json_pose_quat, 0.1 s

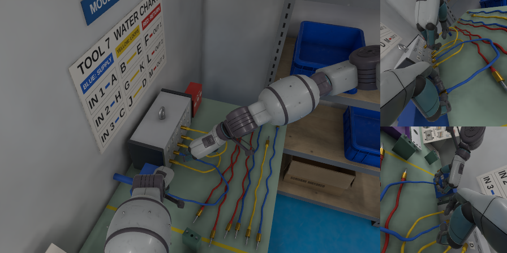R 704 -111 104, 40 -21 -89, 46 89 0, 13, tips 24 35 133, 26 82 136, 8 55 93. L 729 71 42, 15 8 -99, -43 90 1, 2, tips 29 -42 133, 28 -72 136, 9 -56 78. Base. Camera 317 416 961, 43 -53 -73, -78 -62 0
{"right": {"position": [0.704, -0.111, 0.104], "rotation": [0.225, 0.230, 0.945, -0.056], "gripper": 0.013, "thumb": [0.024, 0.035, 0.133], "index": [0.026, 0.082, 0.136], "middle": [0.008, 0.055, 0.093]}, "left": {"position": [0.729, 0.071, 0.042], "rotation": [0.082, -0.219, 0.972, 0.021], "gripper": 0.002, "thumb": [0.029, -0.042, 0.133], "index": [0.028, -0.072, 0.136], "middle": [0.009, -0.056, 0.078]}, "base": [0.000, 0.000, 0.000]}

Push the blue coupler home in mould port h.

{"right": {"position": [0.705, -0.111, 0.103], "index": [0.025, 0.081, 0.135]}, "left": {"position": [0.730, 0.071, 0.042], "rotation": [0.088, -0.218, 0.972, 0.019], "thumb": [0.027, -0.042, 0.133], "index": [0.027, -0.071, 0.135]}}
